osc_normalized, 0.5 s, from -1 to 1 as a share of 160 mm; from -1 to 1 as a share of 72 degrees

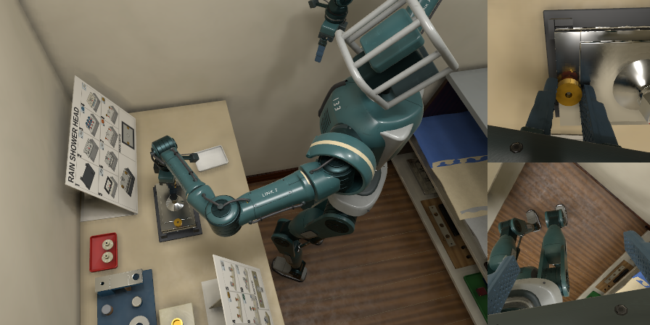R 249 -251 347, 0 0 -100, 0 -100 0, 110. L 522 336 81, 1 0 -100, -44 90 -1, 25. Base. Camera 90 778 1195, 19 -48 -85, -89 -46 6

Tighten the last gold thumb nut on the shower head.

[0.000, 0.000, 0.000, 0.000, 0.000, 0.000, -1.00, -0.001, 0.001, -0.002, 0.001, -0.002, -0.443, 0.69, 0.000, 0.000, 0.000]
